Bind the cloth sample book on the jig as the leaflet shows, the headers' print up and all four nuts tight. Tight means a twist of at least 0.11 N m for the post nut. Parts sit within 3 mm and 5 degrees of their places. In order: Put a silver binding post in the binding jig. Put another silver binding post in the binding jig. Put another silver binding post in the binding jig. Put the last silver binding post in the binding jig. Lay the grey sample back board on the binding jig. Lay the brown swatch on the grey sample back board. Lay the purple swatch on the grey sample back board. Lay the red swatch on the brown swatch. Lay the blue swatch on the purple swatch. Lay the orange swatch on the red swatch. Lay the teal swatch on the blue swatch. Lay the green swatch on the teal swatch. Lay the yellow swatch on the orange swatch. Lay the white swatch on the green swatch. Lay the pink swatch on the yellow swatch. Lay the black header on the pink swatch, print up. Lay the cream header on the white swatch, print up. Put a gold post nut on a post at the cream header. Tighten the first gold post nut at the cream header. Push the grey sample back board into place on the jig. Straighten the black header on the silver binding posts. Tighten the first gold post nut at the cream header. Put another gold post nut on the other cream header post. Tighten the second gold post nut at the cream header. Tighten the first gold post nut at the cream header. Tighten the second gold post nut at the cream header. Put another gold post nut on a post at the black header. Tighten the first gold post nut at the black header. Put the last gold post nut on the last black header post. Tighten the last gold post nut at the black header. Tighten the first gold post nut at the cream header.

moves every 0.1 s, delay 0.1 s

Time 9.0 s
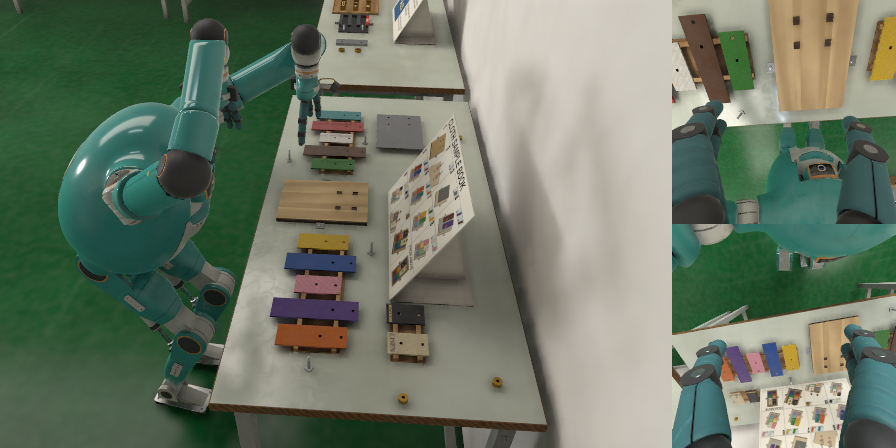C540 R434667522500600500519500598126t500425646i512574647m488574647e429646457 L479690578500600500481500402126t500575645i512426647m488426647e475667644

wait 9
L499501501t500499500i500501500m500501500
L497506506500498500500t500496501i500503501m500503501e495498510
L493512513500496500500t500487504i500510503m500510503e488495521
L489519521500494500500t500493500i500507500m500507500e481494532
L487525528500492500500t500491499i500510499m500510499e479501537
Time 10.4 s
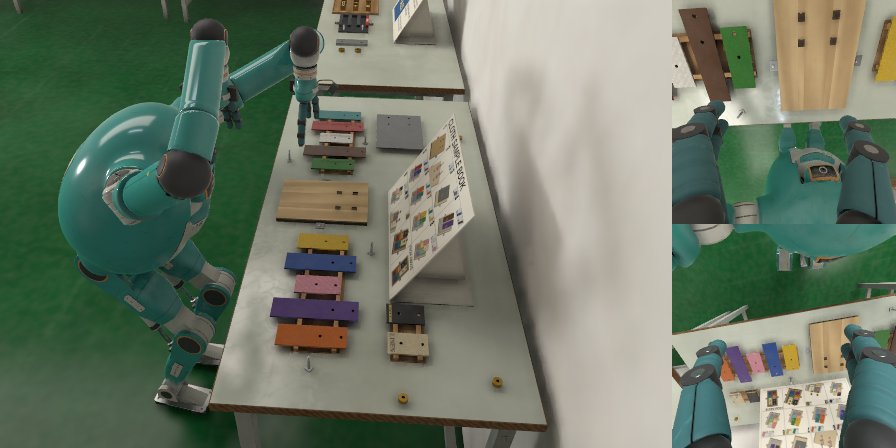C540 R434667522500600500519500598126t500425646i512574647m488574647e429646457 L477693581500600500484500401124t500571647i512429648m488429648e473666649

L486527530500491500500t500495497i500507498m500507498e479508537
L486528530500491501500t500494499i500509499m500509499
L486528530500491501500t500494499i500511499m500511499
L486528531500490500500t500493500i500511500m500511500
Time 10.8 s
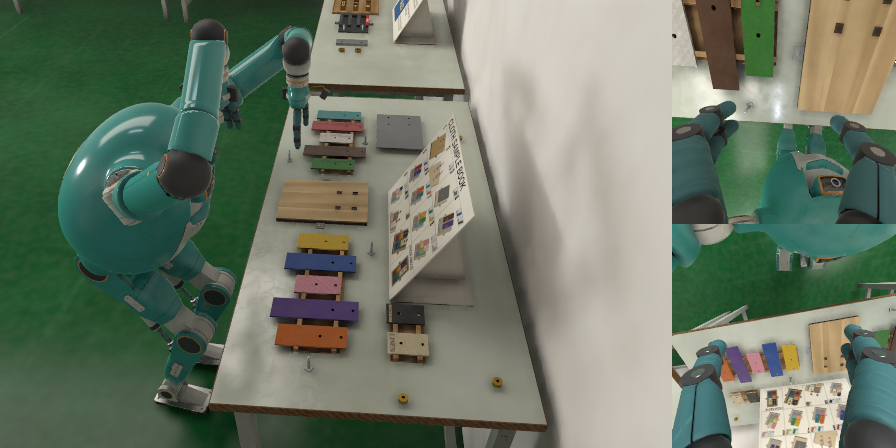C540 R434667522500600500519500598126t500425646i512574647m488574647e429646457 L471705594500600500497500400103t500561646i512441647m488441647e463668665

L485528531500491500500t500493500i500512500m500512500
L486526529500492500500t500493500i500513500m500513500
L489520522500493500500t500493500i500512500m500512500
L492514515500495500500t500492500i500512500m500512500
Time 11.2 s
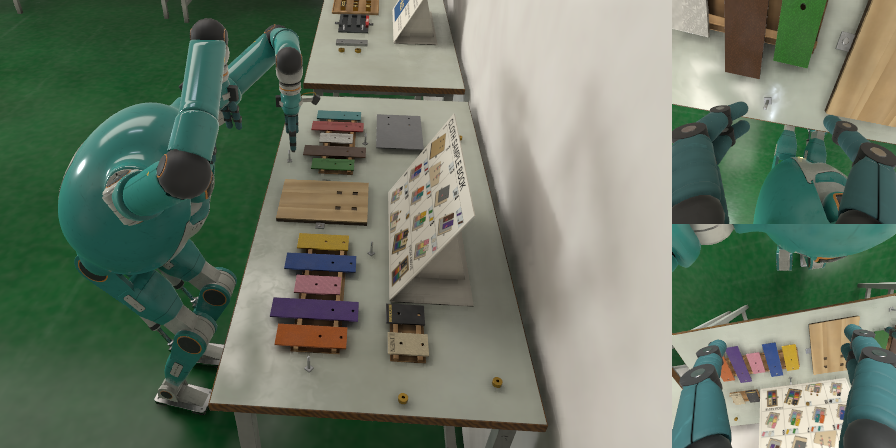C540 R434667522500600500519500598126t500425646i512574647m488574647e429646457 L465717607500600500511500401081t500553646i512455647m488455647e450672679

L496508508500497501500t500492500i500512500m500512500
Lt500491500i500512500m500512500
Lt500491500i500512500m500512500
Lt500489500i500505500m500505500
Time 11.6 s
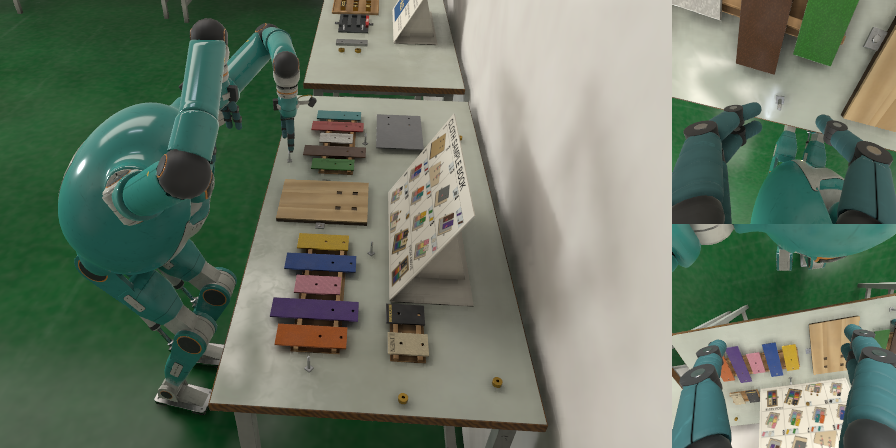C540 R434667522500600500519500598126t500425646i512574647m488574647e429646457 L463721612500600500516500401057t500543646i512469647m488469647e444673683

Lt500488500i500505500m500505500
Lt500488500i500502500m500502500
Lt500496499i500505499m500505499
Lt500486495i500513496m500513496
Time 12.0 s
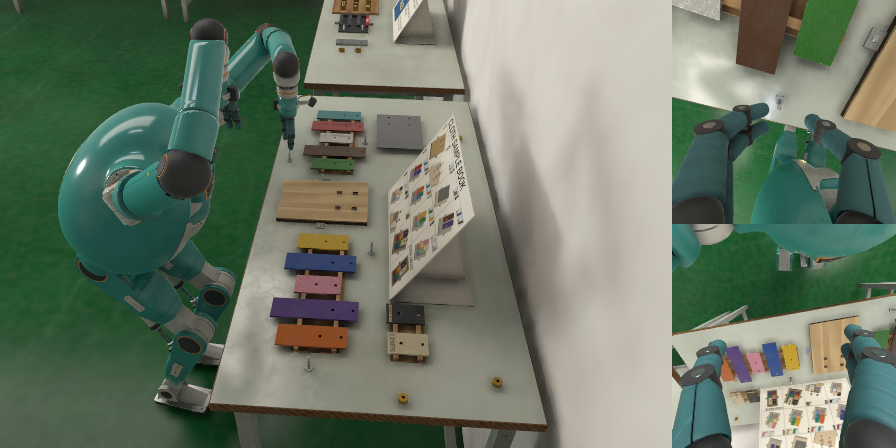C540 R434667522500600500519500598126t500425646i512574647m488574647e429646457 L463721612500600500516500401037t500530646i512476647m488476647e444673683

L500501500t500495500i500503500m500503500
L500503500t500497501
L500505500t500500502i500500502m500500502
L501505500t500497501
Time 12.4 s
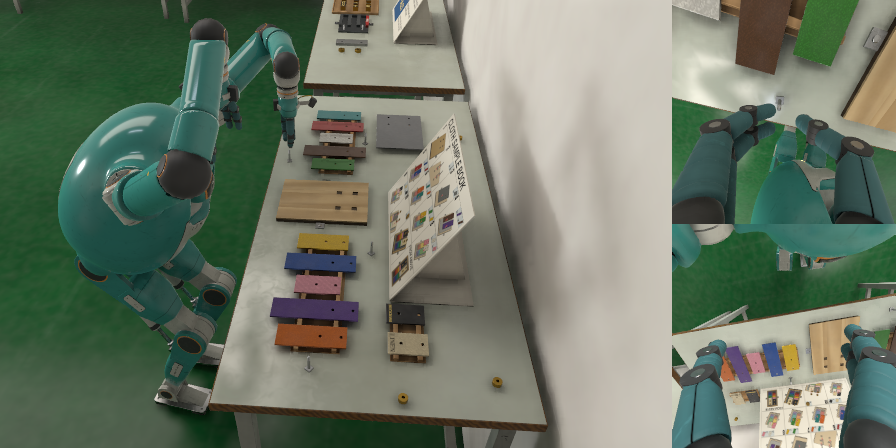C540 R434667522500600500519500598126t500425646i512574647m488574647e429646457 L463722611500600500516500401023t500522645i512482646m488482646e444673683

L501505500t500496500i500504500m500504500
L500506500t500496500i500504500m500504500
L500505501t500495500
L500502501
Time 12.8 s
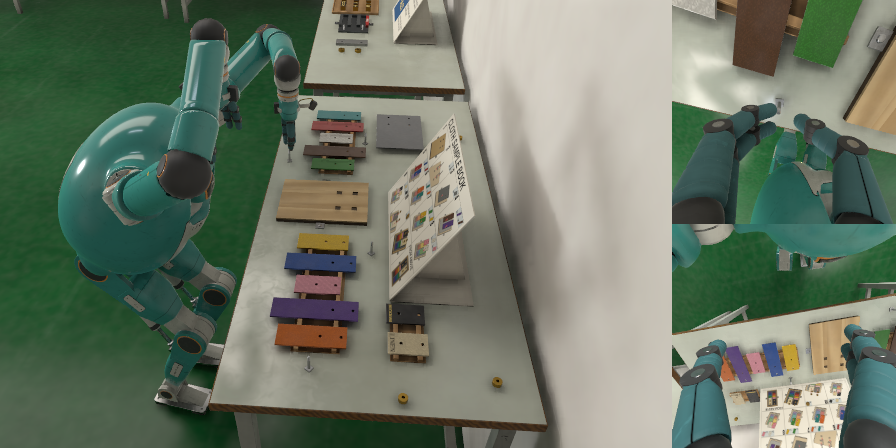C540 R434667522500600500519500598126t500425646i512574647m488574647e429646457 L463724611500600500516500401017t500519645i512485646m488485646e444674683

Lt500495499i500504499m500504499
Lt500488495i500510496m500510496
Lt500498499i500502499m500502499
Lt500502501i500498501m500498501
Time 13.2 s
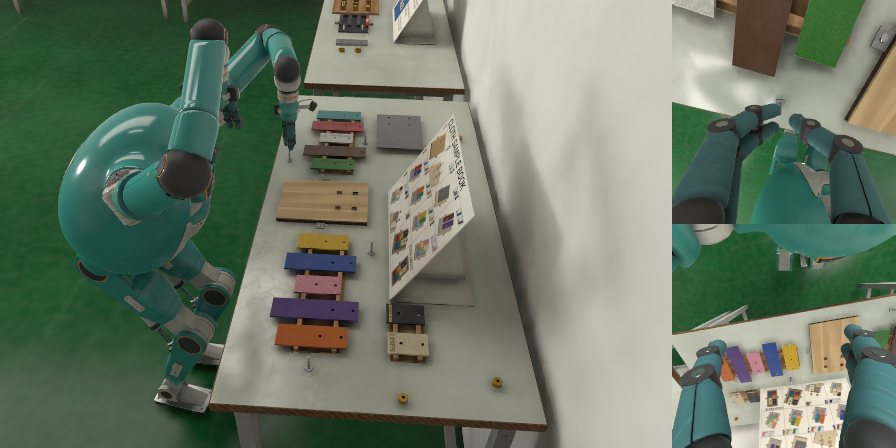C540 R434667522500600500519500598126t500425646i512574647m488574647e429646457 L463724612500600500516500401006t500512644i512489645m488489645e444674684

hold
Lt500503502
hold
hold
R510502499500500497500
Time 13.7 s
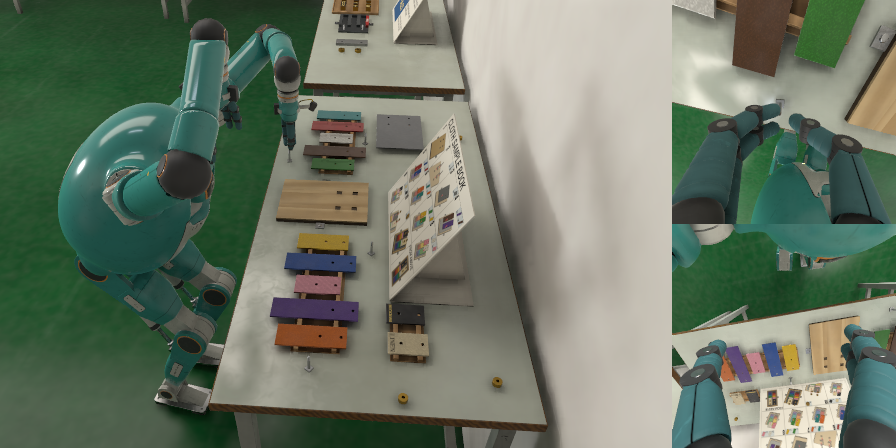C540 R434667522500600500519500598126t500425646i512574647m488574647e429646457 L463724612500600500516500401009t500514645i512488646m488488646e444674684

R522504498499499494500e502502499
R535506498499498491500e505504500
R545507498499498489500e508508501
R549509497498498488500e504506499
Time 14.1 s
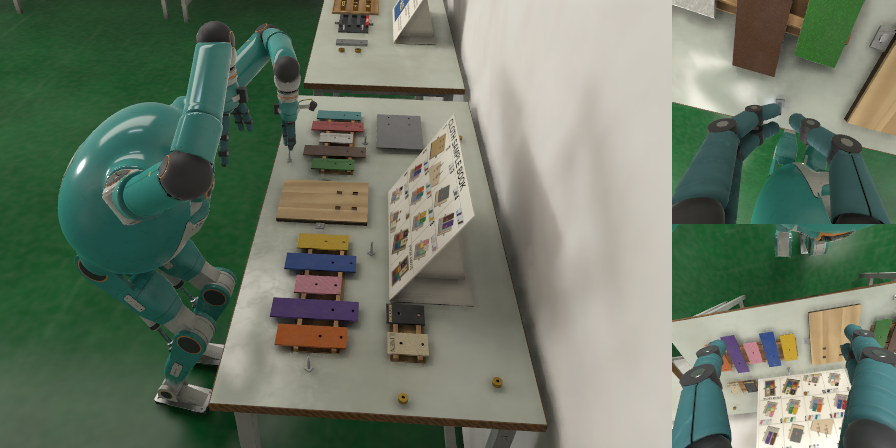C540 R443669521508600499518499598126t500425646i512574647m488574647e430647457 L463724612500600500516500401009t500514646i512488646m488488646e444673684

R548510496498498487500e500503497
R547510495498498486500e502505496
R548510495499499486500e506509497
R549510496499498486500e507511498
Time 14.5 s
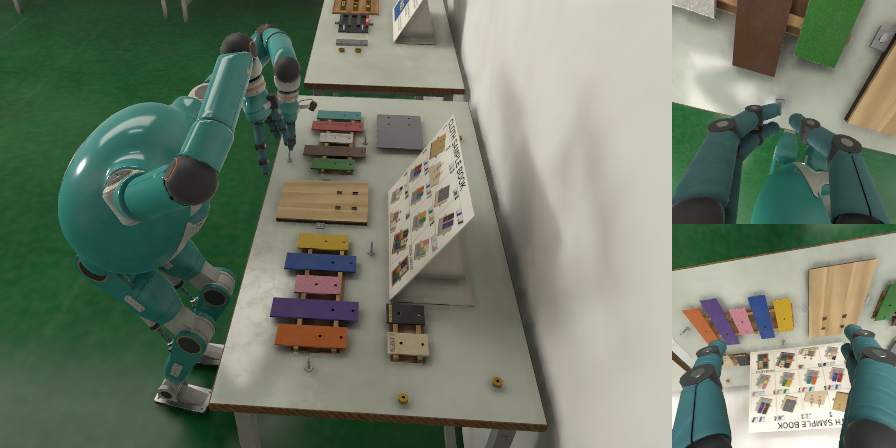C540 R465673519526596497515499599126t500425646i512574647m488574647e432650456 L463724612500600500516500401009t500514646i512488646m488488646e444673684

R548510496498498486500
R547509496498498486500
R547508496499498487500
R548509496499498487500
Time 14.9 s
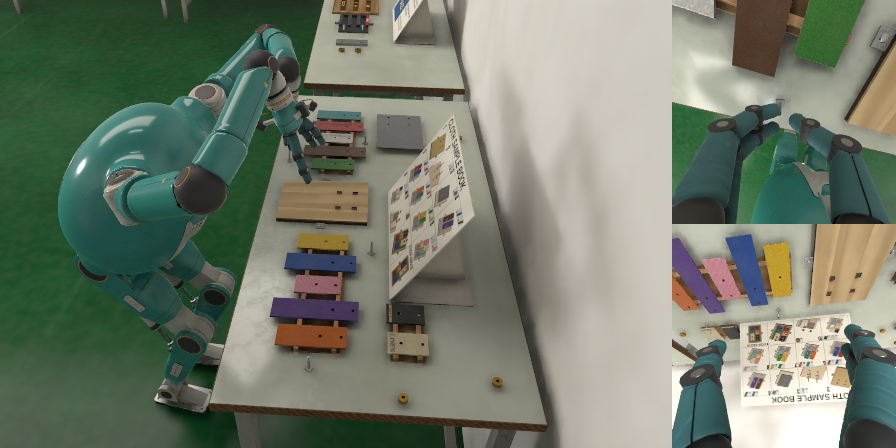C540 R486677517545589496512499599126t500425646i512574647m488574647e436655456 L463724612500600500516500401009t500514646i512488646m488488646e444674684

R547509496498498486500e506510499
R547509496498498486500
R545509495499498487500
R538509496499498489500
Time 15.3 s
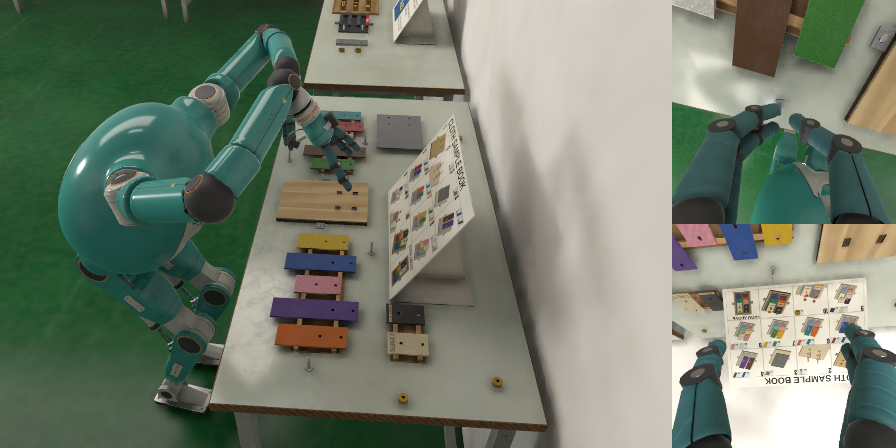C540 R508680515561579495509500600126t500425646i512574647m488574647e439660456 L463724612500600500516500401009t500514646i512488646m488488646e444674684

R528506497499499492500
R514503500
R504501500500500498500
R501500500
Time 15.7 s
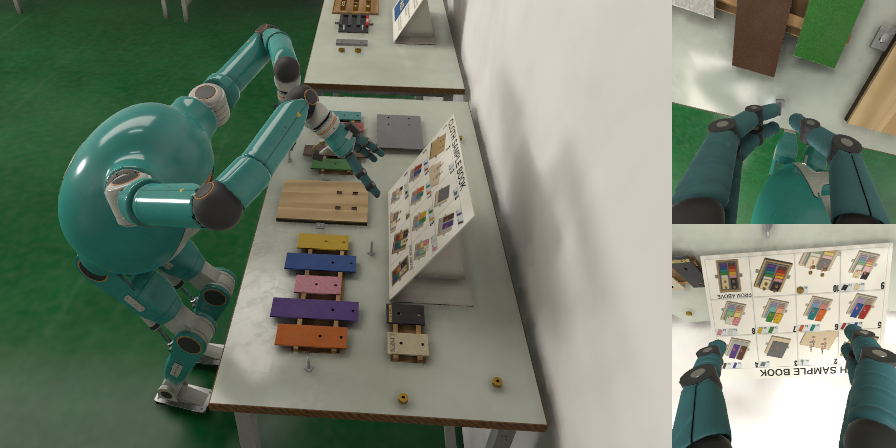C540 R520683514570571495507500600126t500425646i512574647m488574647e442664456 L463724612500600500516500401009t500514646i512488646m488488646e444674684

hold
R500501500t500503500i500497500m500497500
R500504500501502502500t500508503i500494502m500494502
R501508499503505505500t500503500i500497500m500497500
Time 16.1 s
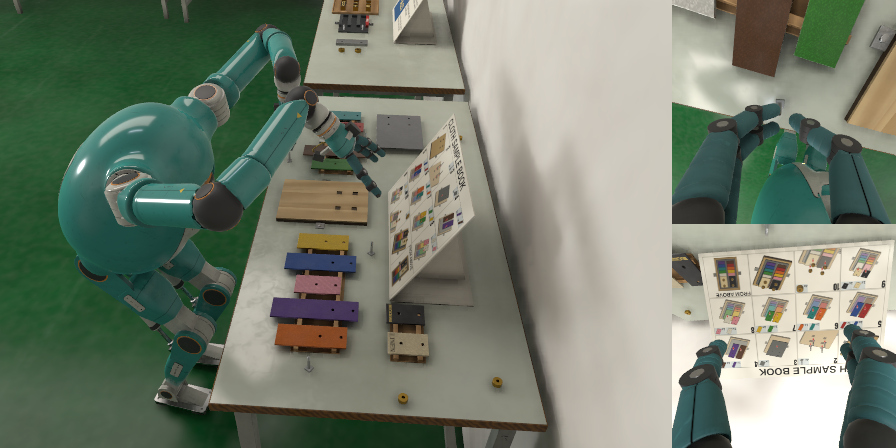C540 R520683514570571495508500600126t500427646i512572647m488572647e442664456 L463724612500600500516500401009t500514646i512488646m488488646e444674684

R501513498504508508500t500503499i500496499m500496499
R501516497504510509500t500505498i500494499m500494499
R501517498505510510500t500509499i500491499m500491499
R500518498505510510500t500507502i500495501m500495501
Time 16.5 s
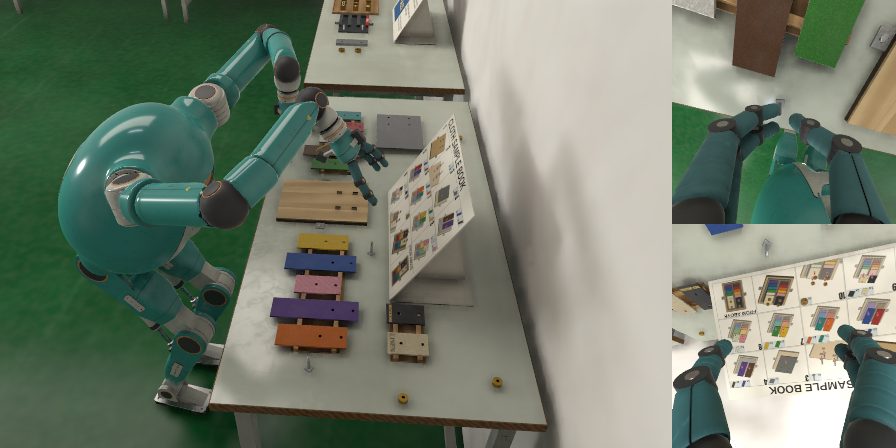C540 R521689513560579491521495598114t500433646i512565647m488565647e444665459 L463724612500600500516500401009t500514646i512488646m488488646e444674684

R500519498505511510500t500499500i500498500m500498500
R500519497505511511500t500505500i500492500m500492500
R501518497505511511500t500508499i500490500m500490500
R501518497505511510500t500510499i500490499m500490499
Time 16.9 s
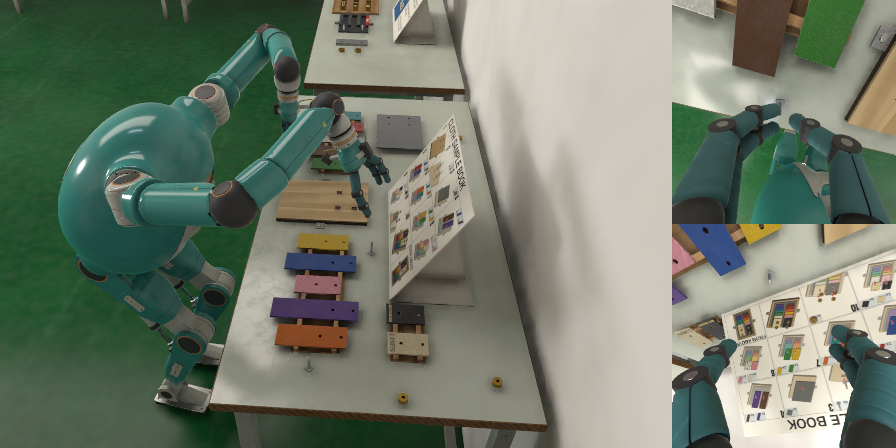C540 R520698511545589489537492592101t500439646i512557647m488557647e448668462 L463724612500600500516500401009t500514646i512488646m488488646e444674684

R500518498505510510500t500508500i500489500m500489500
R501518497505510510500t500506500i500489500m500489500
R501518497505511511500t500506500i500488500m500488500
R501518497505511511500t500507500i500488500m500488500
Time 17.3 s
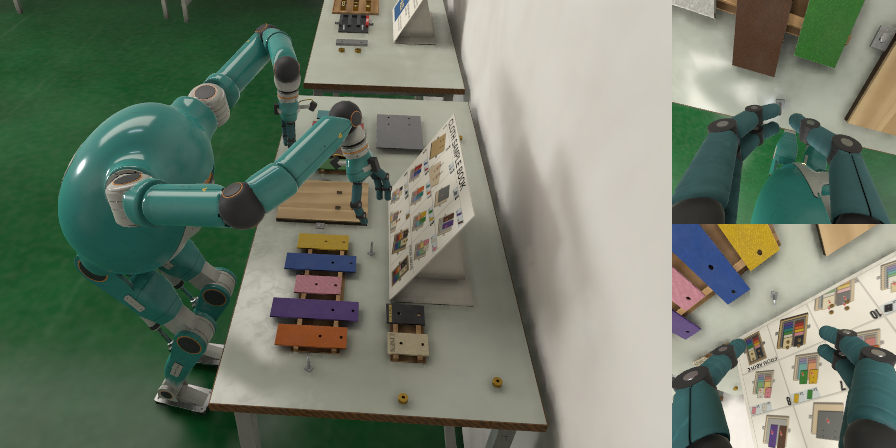C540 R520706510529595491553492585078t500449646i512545647m488545647e451671466 L463724612500600500516500401009t500514646i512488646m488488646e444674684

R501518497505511510500t500508500i500488500m500488500
R500518497505511510500t500508500i500488500m500488500
R500518496505510510500t500508500i500488500m500488500
R501518496505510510500t500511500i500492500m500492500
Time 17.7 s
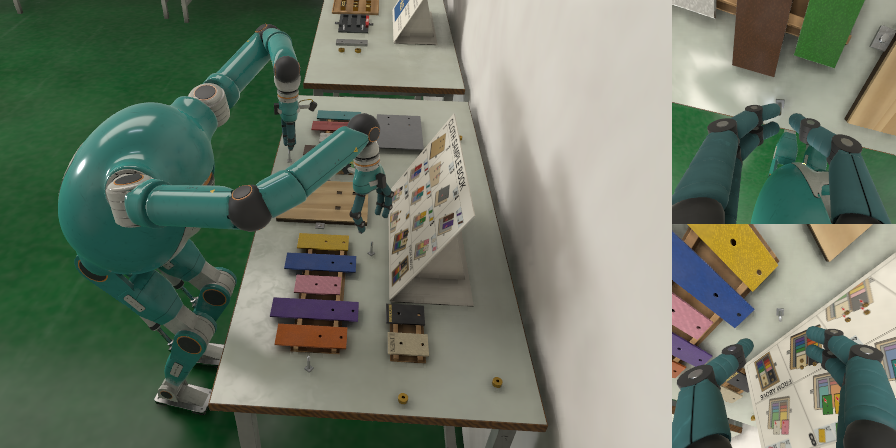C540 R520714509512599495567496574056t500458646i512531647m488531647e454675469 L463724612500600500516500401009t500514646i512488646m488488646e444674684

R501515497504508508500t500512500i500495500m500495500
R500511499503506505500t500512500i500495500m500495500
R500506500502503503500t500510500i500498500m500498500
R500501500500501501500t500510497i500490498m500490498
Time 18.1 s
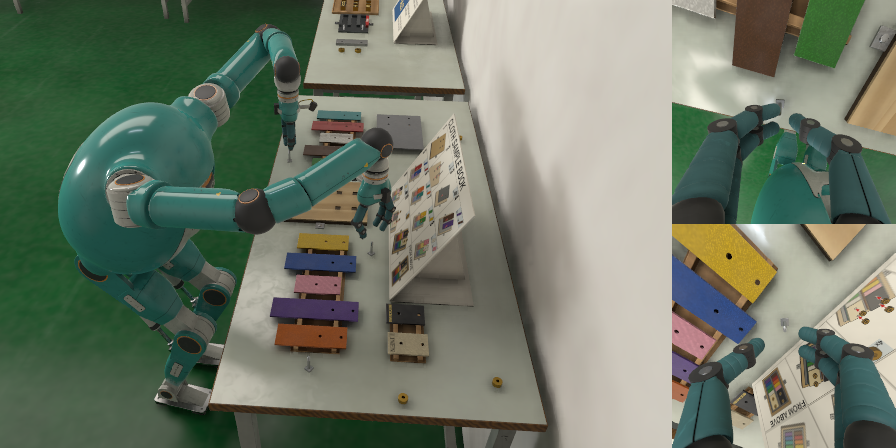C540 R520720508501600500575500566035t500471646i512523647m488523647e456679472 L463724612500600500516500401009t500514646i512488646m488488646e444674684

Rt500504500i500498500m500498500
Rt500508497i500494498m500494498
Rt500500501i500503501m500503501
Rt500500501
Ri500503501m500503501
hold
